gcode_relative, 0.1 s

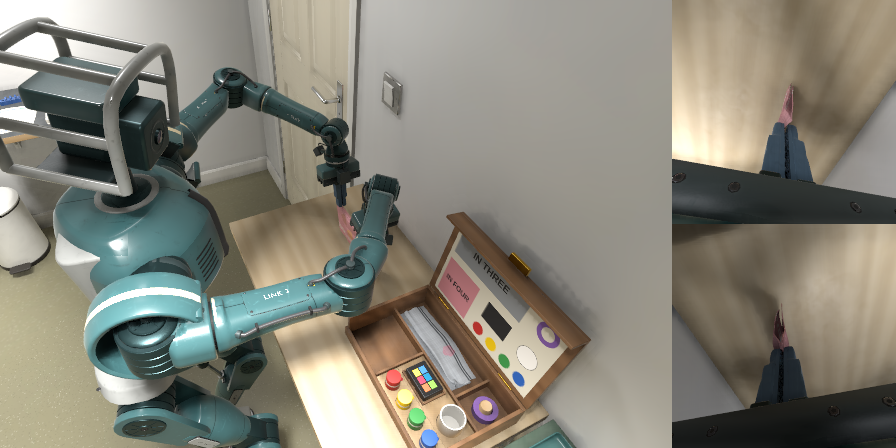R 510 103 124, -3 20 -98, -99 -16 0, 2. L 482 270 125, 3 -20 -98, 99 17 0, 2. Base. Camera 212 -627 944, 20 69 -70, 96 -27 0

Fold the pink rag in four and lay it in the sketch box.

T1 G91 G1 X-11.7 Y-2.3 Z-6.9 A0.0 B0.0 C0.0 S3.1
T2 G91 G1 X-12.2 Y-2.0 Z-6.7 A0.0 B0.0 C0.0 S2.7
